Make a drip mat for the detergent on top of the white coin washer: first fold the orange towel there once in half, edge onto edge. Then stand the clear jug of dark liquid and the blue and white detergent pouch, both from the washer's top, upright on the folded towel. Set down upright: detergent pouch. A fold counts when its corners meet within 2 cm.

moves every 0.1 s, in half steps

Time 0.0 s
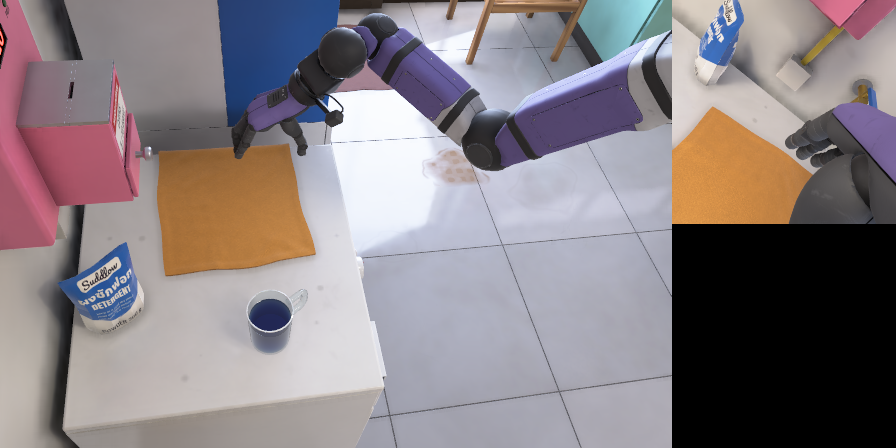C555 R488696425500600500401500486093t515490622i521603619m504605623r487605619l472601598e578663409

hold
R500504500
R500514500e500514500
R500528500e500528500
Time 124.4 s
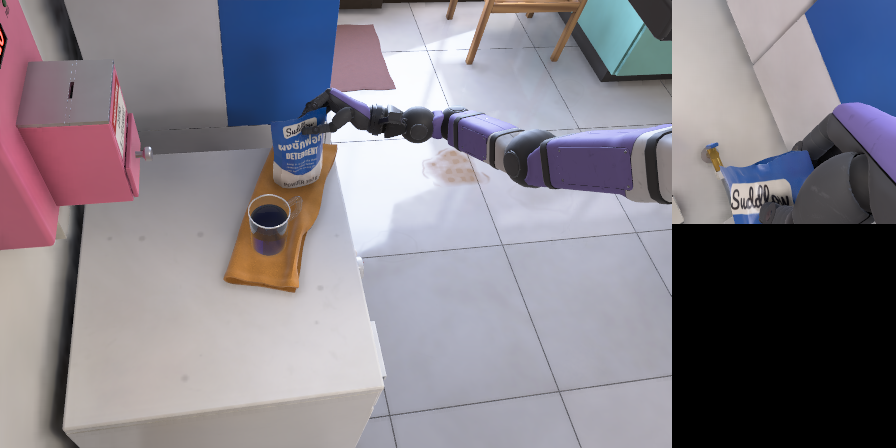C555 R503710458416528453445461574005t515533623i522555621m503552624r487550620l472550606e600675411

hold
hold
hold
hold
hold
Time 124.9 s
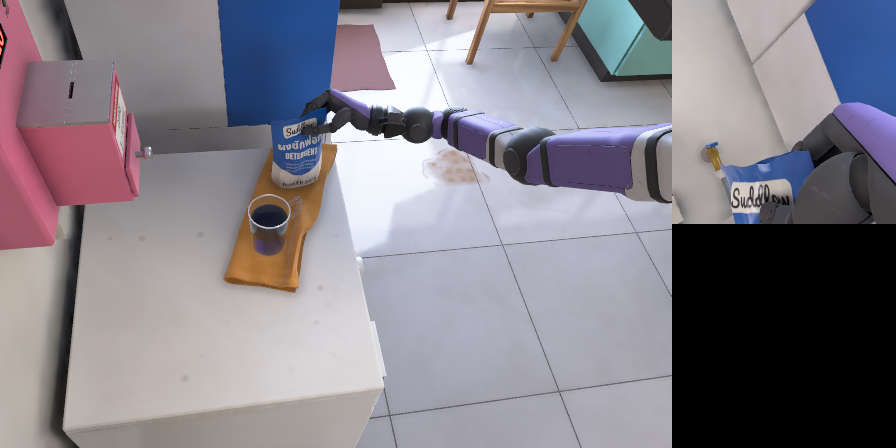C555 R503710458417528453445462574005t515534623i522555621m503552624r487550620l472550606e600674412

Rt500506499m501497499
Rt500500499i500506501m500505500r499506501l498507502
Rt500486500i500520503m500520501r499527503l496521502
Rt500476499i499528502m500533500r500533500l500533499
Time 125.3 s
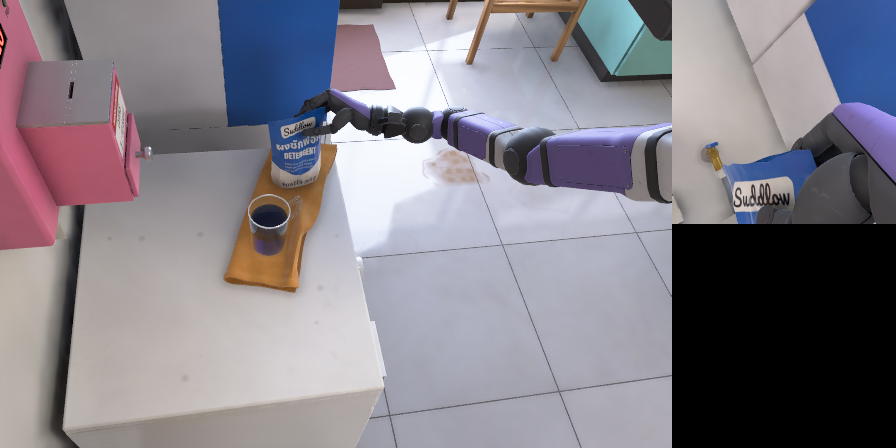C555 R503710458417528453445462574026t515526623i522568624m503566626r486567623l469564608e600674412

R500500500502500500500t500475499i499523500m501529498r501526498
Rt500485499i499514499m501515497r502511497
Rt500495499i500506499m500505498r501507498l502508498
hold
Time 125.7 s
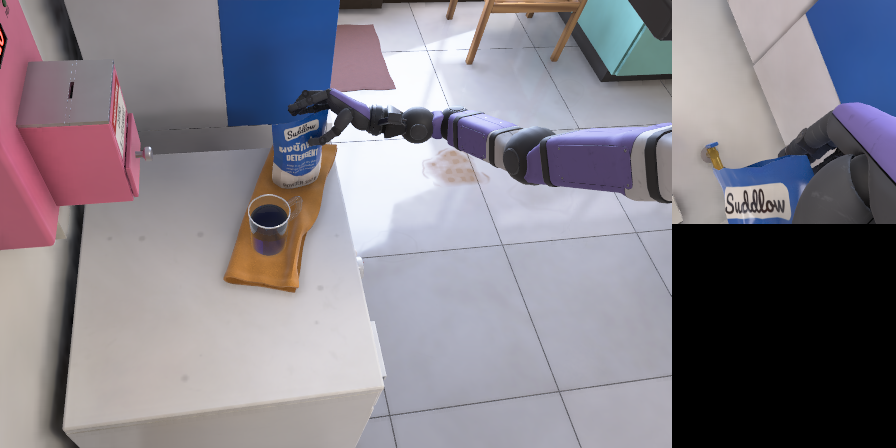C555 R503710458416529453445461574065t515507622i521587623m504588623r488586620l472586605e600674412

hold
hold
hold
R517490507
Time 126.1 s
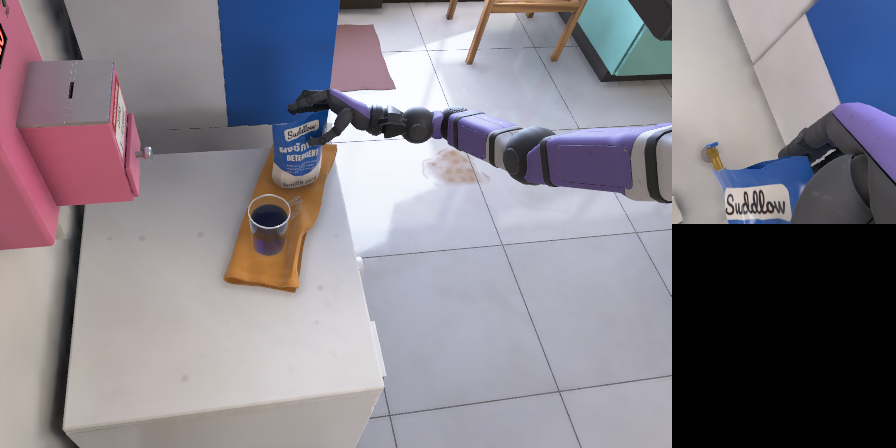C555 R503710458416529453445461574065t515508622i521588623m504588623r488588620l472588605e600674412

R536480516
R553472525
R555466525
R558462526500502500500
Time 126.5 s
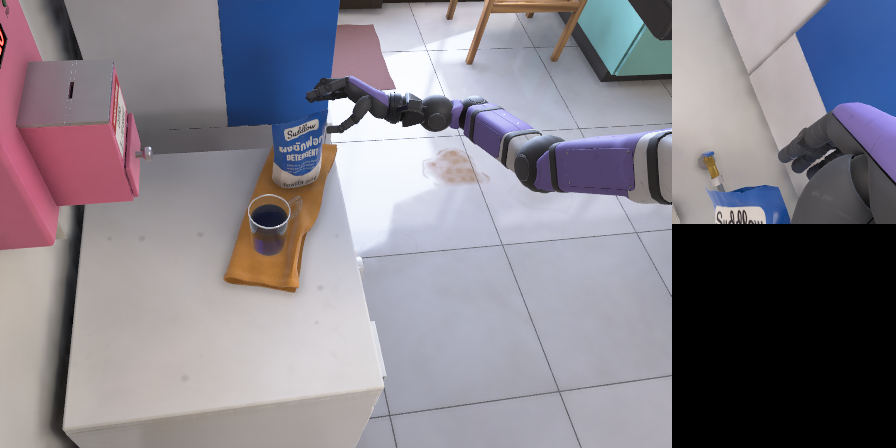C555 R512705462416529453445461574065t515508622i521588623m504588623r488588620l472588605e606677411

R558458526500504500500
R556448526498508502500
R555438523500514502500
R554434519500518500500
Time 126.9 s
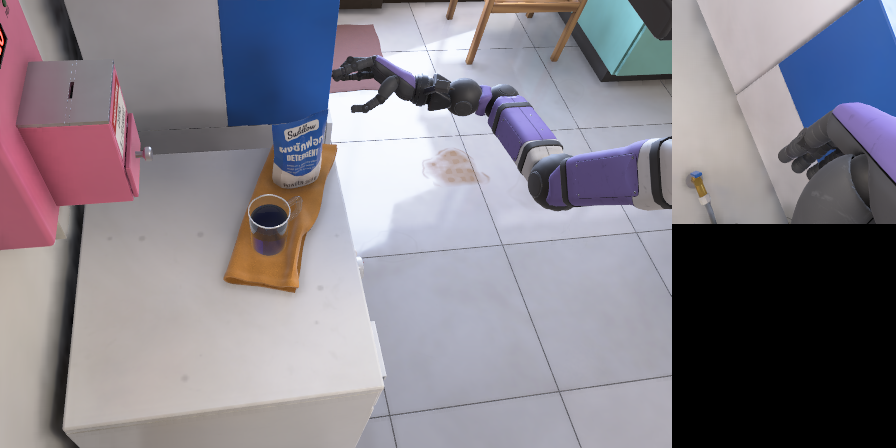C555 R525693468413529460451461578065t515508622i521588623m504588623r488588620l472588605e613682405

R550434519500518500500
R540444517500514502500
R528462513500510502500
R513480506500506502500
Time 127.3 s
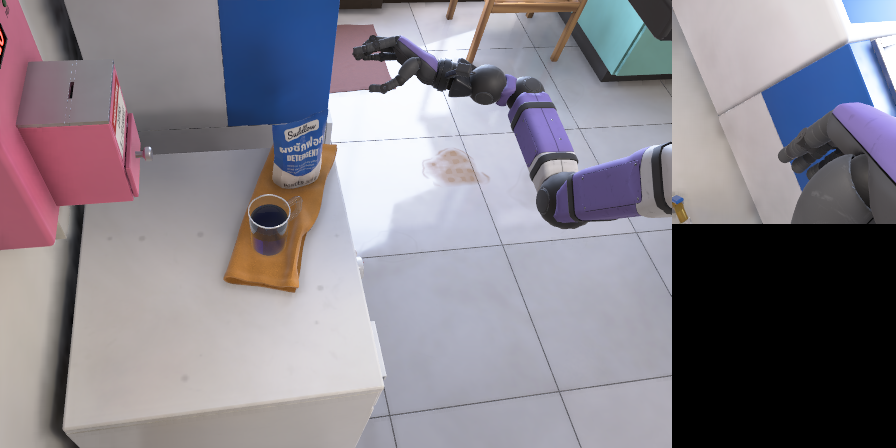C555 R532683472410529468458461582065t515508622i521588623m504588623r488588620l472588605e617686399

hold
hold
hold
hold
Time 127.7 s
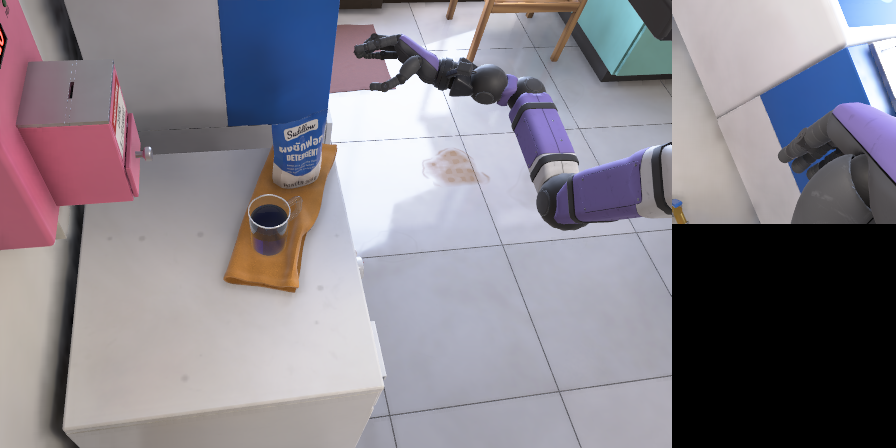C555 R532683472409528468459461582065t515508622i521588623m504588623r488588620l472588605e617687399

hold
hold
hold
hold
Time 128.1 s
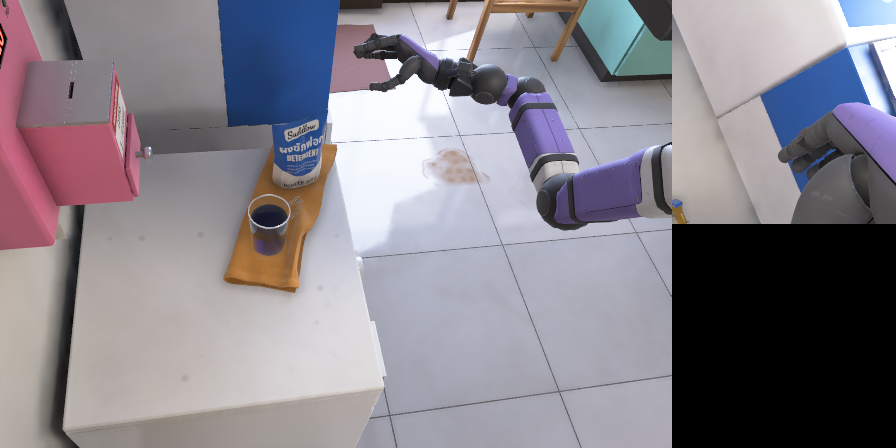C555 R532683472409528468459461582065t515508622i521588623m504588623r488588620l472588605e617686399

hold
hold
hold
hold
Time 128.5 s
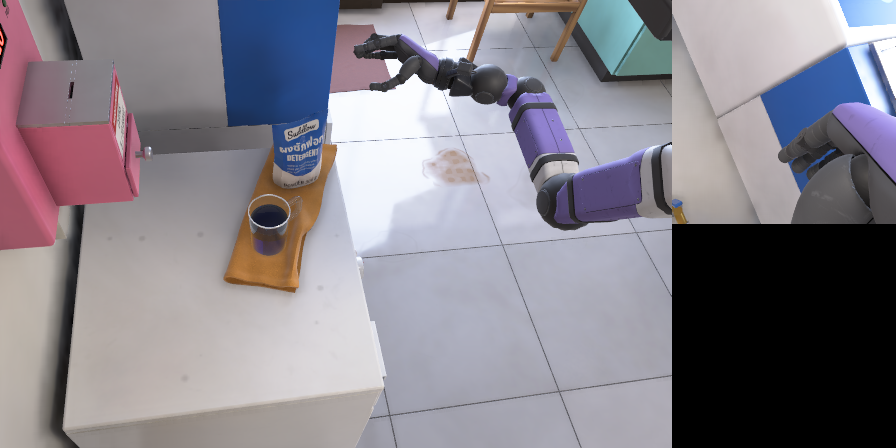C555 R532683472409528468459461582065t515508622i521588623m504588623r488588620l472588605e617686399

hold
hold
hold
hold
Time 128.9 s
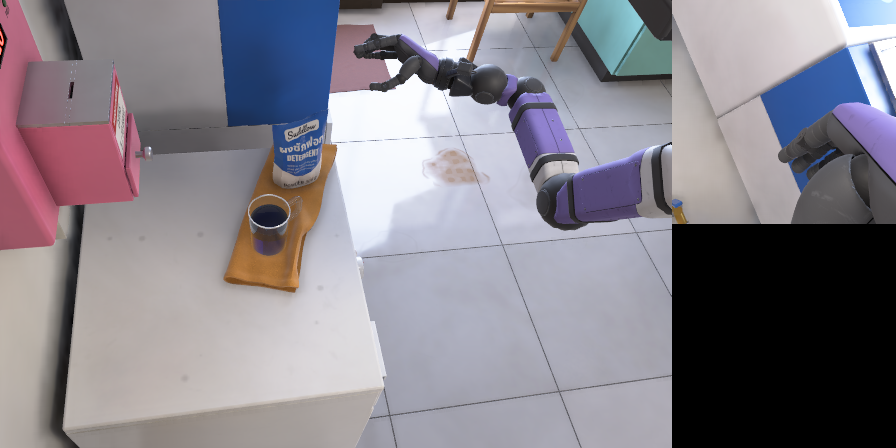C555 R532683472409528468459461582065t515508622i521588623m504588623r488588620l472588605e617686399

hold
hold
hold
hold
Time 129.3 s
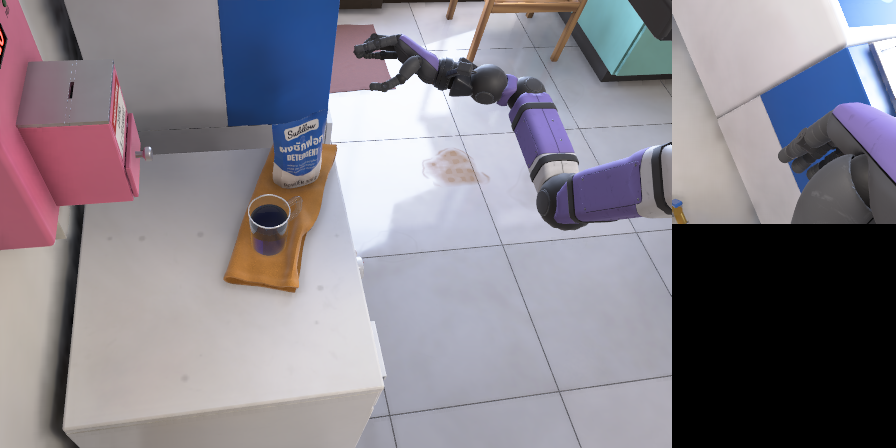C555 R532683472409528468459461582065t515508622i521588623m504588623r488588620l472588605e617686399

hold
hold
hold
hold
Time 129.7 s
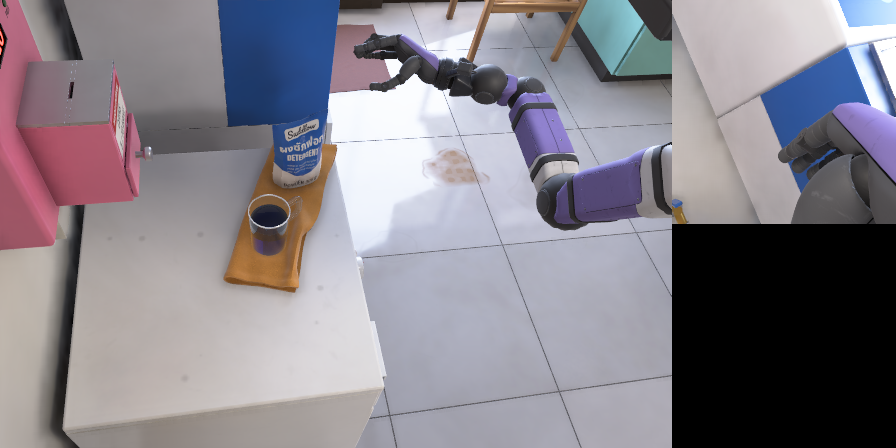C555 R532683472409528468459461582065t515508622i521588623m504588623r488588620l472588605e617686399

hold
hold
hold
hold
